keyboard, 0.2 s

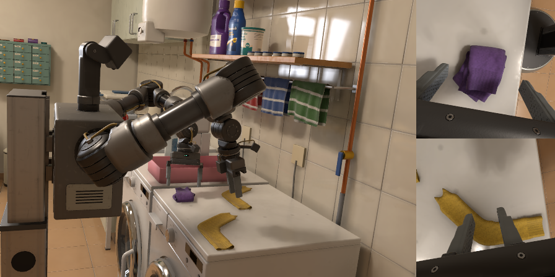R 121 393 1247, 24 97 9, 37 0 -93, 36. L -55 463 1517, 4 96 -29, -97 -4 -26, 110. Base. Camera 1375, 2 18 98, 100 -8 0

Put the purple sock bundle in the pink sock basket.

L> f8 e3 l1
